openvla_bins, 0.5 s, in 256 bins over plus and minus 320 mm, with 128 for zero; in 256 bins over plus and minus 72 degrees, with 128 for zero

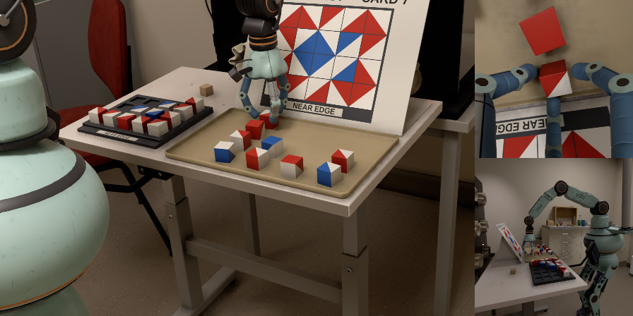R 70 -102 1412, 10 89 45, -25 -42 87, 45, tips 0 -30 147, 27 15 147, -26 15 147. Base. Camera 1312, -9 -89 -45

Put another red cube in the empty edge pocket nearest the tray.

128 129 129 128 128 128 38 128 131 128 126 127 128 131 127 128 128 128 128
